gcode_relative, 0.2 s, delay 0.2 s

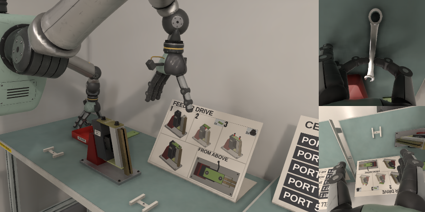R 406 -371 366, 0 0 -100, 0 100 0, 126, tips 0 -75 145, 23 74 147, 0 74 147, -23 74 147. L 629 400 8, -3 1 -100, 99 -15 -3, 8, tips 0 13 128, 23 -92 138, 0 -13 130, -23 -89 139. Base. Camera -239 -937 598, 70 66 -28, 70 -71 6

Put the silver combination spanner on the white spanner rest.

T2 G91 G1 X0.1 Y0.2 Z2.9 A0.0 B0.0 C0.0 S0.0
T2 M100 (thumb) 0.0 -1.1 0.2
T2 M100 (index) 0.0 2.4 1.2
T2 M100 (middle) 0.0 2.0 -0.8
T2 M100 (ring) 0.0 2.0 1.6
